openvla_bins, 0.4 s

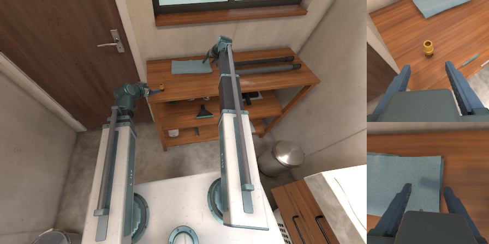R 172 -415 1030, -19 3 98, 98 -1 19, 56. L -169 -181 822, 28 -27 92, 93 30 -20, 60. Camera 1557, 0 -53 -85

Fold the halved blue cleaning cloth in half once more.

129 132 136 108 130 125 178 128 128 128 128 128 128 190
